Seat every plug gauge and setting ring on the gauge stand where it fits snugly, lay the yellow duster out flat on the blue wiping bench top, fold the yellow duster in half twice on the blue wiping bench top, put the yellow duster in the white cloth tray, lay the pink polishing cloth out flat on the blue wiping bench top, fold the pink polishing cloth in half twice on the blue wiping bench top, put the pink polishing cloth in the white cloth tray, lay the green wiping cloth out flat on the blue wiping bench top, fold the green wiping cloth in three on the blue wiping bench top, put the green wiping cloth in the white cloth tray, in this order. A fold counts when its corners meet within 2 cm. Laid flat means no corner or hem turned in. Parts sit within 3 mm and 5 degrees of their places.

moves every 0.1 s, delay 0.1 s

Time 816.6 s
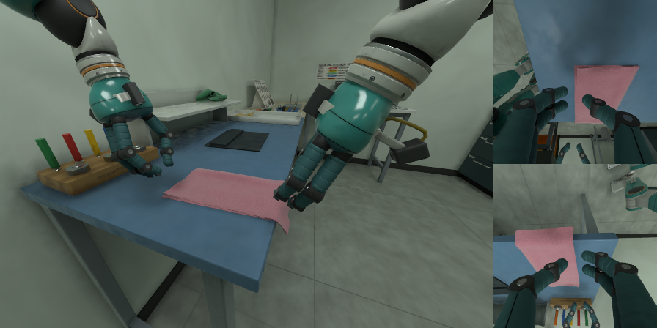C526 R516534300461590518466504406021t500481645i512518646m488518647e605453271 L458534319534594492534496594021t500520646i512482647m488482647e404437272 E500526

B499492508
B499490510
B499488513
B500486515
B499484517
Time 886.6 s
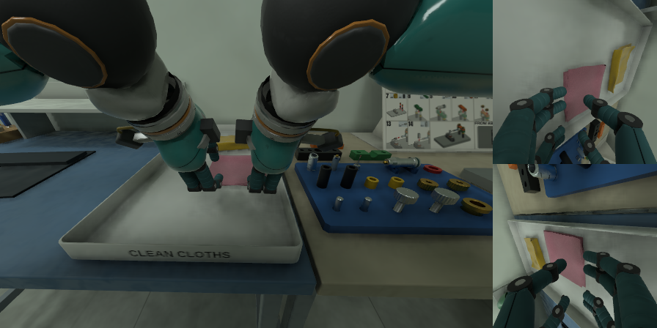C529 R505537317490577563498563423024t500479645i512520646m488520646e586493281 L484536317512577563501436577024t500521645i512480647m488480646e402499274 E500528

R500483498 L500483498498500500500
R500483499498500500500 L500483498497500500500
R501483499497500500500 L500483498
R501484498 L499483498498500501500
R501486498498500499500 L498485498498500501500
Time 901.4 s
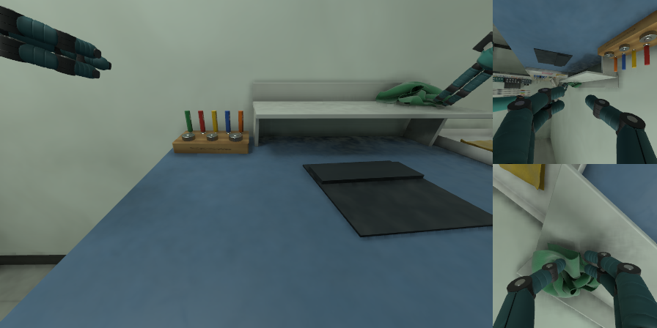C529 R640510372504582557425540448025t500478646i512521647m488521647e614470268 L450493313585538536461500592030t500524645i512477647m488477646e368495229 E500528

R500504503t500505500i500495500m500495500
R500503502t500505500i500495500m500495500
Rt500505500i500495500m500495500
Rt500505500i500495500m500495500
Rt500505500i500495500m500495500
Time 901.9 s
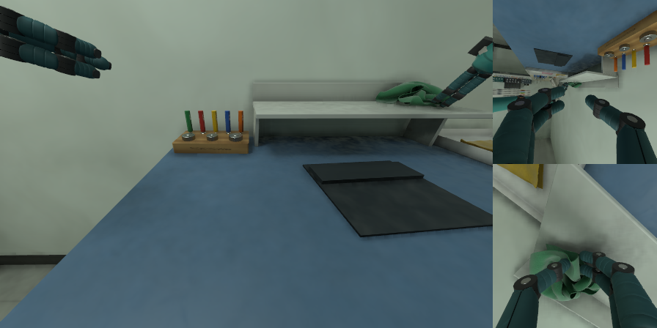C529 R640511374504582557425540448012t500486646i512514647m488514647e612470270 L450493313585538536461500592030t500524645i512477647m488477646e368495229 E500528

Rt500505500i500495500m500494500
Rt500505500i500495500m500494500
Rt500505500i500494500m500494500
Rt500506500i500494500m500494500
Rt500506499i500494499m500493499
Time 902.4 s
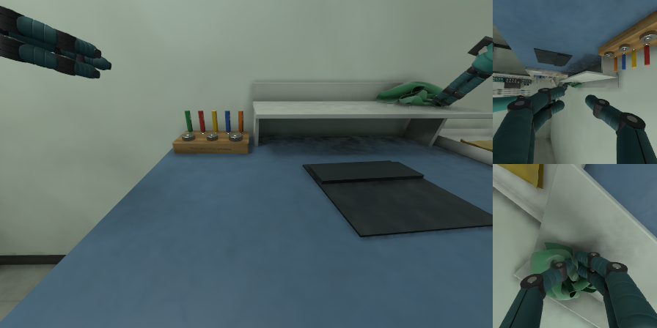C529 R640511374504582557425540448000t500492646i512508647m488507647e612470270 L450493313585538536461500592030t500524645i512477647m488477646e368495229 E500528

Rt500505499i500493499m500493499
Rt500506498i500495498m500494498
Rt500510495i500492496m500492496
Rt500513494i500490495m500490495
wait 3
R500499500t500516492i500488494m500487494
R500496499t500519491i500486493m500485493
R499491498
R498483497
R496476496
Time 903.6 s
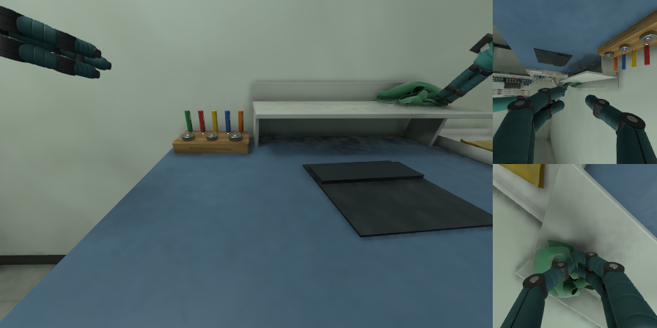C529 R639509373504582557425540448000t500493647i512506647m488505648e613469270 L450493313585538536461500592030t500524645i512477647m488477646e368495229 E500528

R495472495
R496471493500499500500
R496470492500497500500
R496471491500497499500
R494471491500497499500
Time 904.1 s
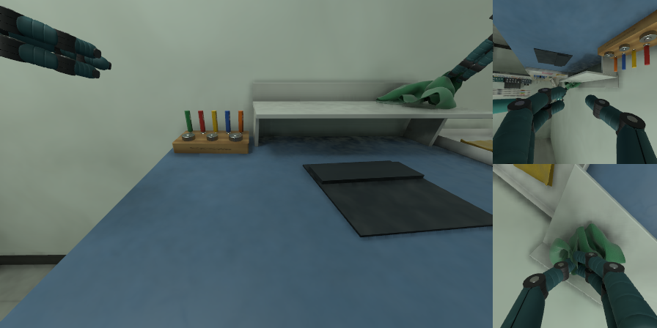C529 R637495370504582557426540446000t500493647i512506647m488505648e617464266 L450493313585538536461500592030t500524645i512477647m488477646e368495229 E500528

R494470491500496499500
R494471492500495499500e503484495
R494473492499495499500
R493472493499495499500
R492472494500496499500
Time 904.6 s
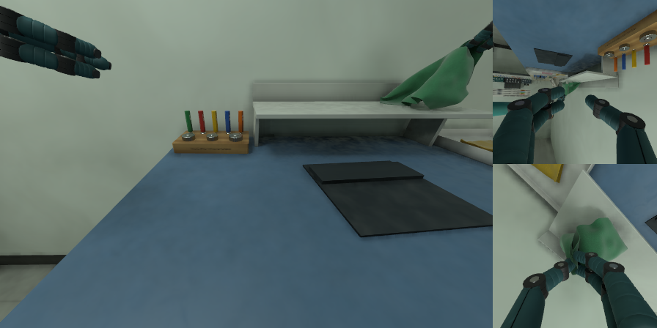C529 R634478365501582557432542440000t500493647i512506647m488505648e619455264 L450493313585538536461500592030t500524645i512477647m488477646e368495229 E500528

R491470493500496498500
R491469492500495498500
R492471492500495499500
R493473493499496499500
R496480495499497499500
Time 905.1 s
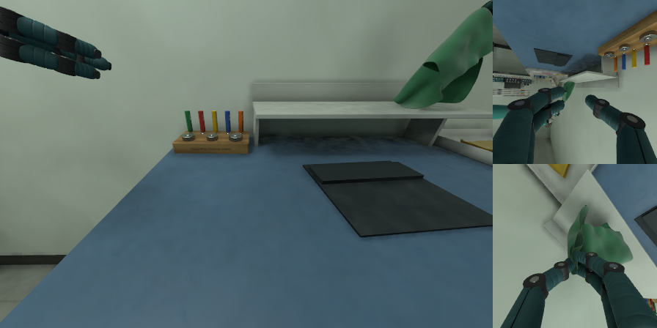C529 R630463361499582557438544435000t500493647i512506647m488505648e618450263 L450493313585538536461500592030t500524645i512477647m488477646e368495229 E500528

R497487497
R499495499500499500500
R500498500
hold
hold
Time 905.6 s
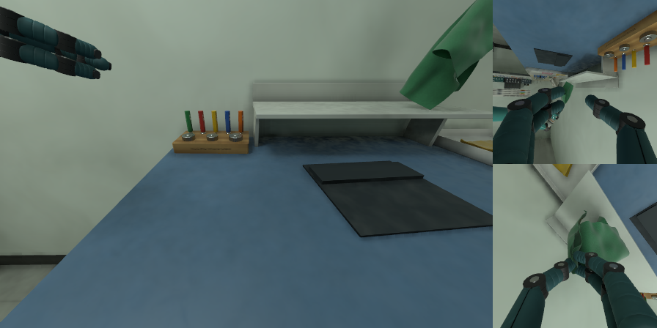C529 R628457360497583556440544433000t500493647i512506647m488505648e616446264 L450493313585538536461500592030t500524645i512477647m488477646e368495229 E500528

hold
hold
hold
hold
hold
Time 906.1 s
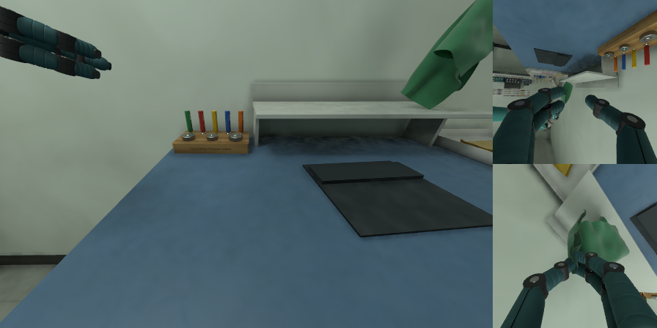C529 R628457360497583556440544433000t500493647i512506647m488505648e616446264 L450493313585538536461500592030t500524645i512477647m488477646e368495229 E500528

hold
hold
hold
hold
hold
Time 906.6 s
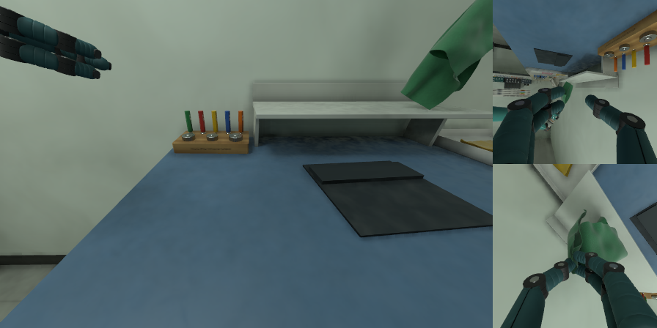C529 R628457360497583556440544433000t500493647i512506647m488505648e616446264 L450493313585538536461500592030t500524645i512477647m488477646e368495229 E500528

hold
hold
R496499498500499499500
R491498496500498499500
R483496494500497499500
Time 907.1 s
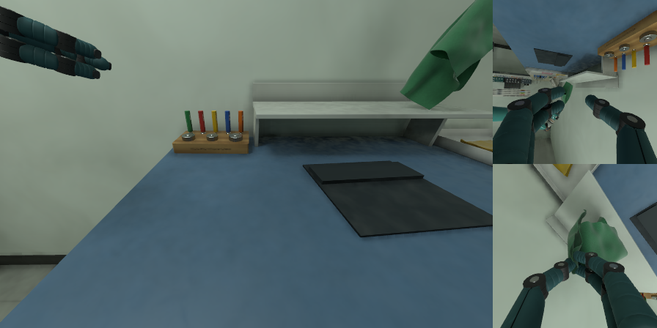C529 R628457360498583556441544433000t500493647i512506647m488505648e616446263 L450493313585538536461500592030t500524645i512477647m488477646e368495229 E500528

R475493492500495499500
R469492489500494498500
R467492487499494498500
R466490486499493498500
R465489485499493498500e503495495
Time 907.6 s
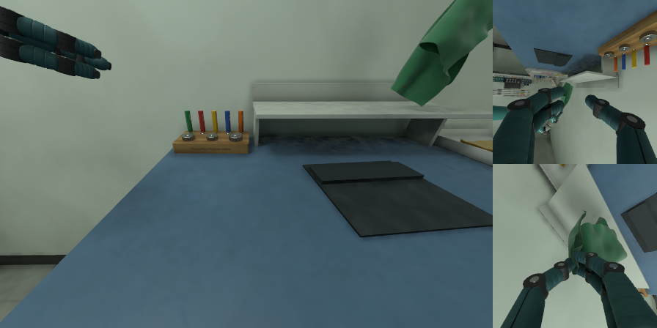C529 R614454355496583556448546428000t500493647i512506647m488505648e619448261 L450493313585538536461500592030t500524645i512477647m488477646e368495229 E500528

R463489484500493499500
R462489484499493499500
R463489485499492498500
R463491486499492498500
R464493487500493498500
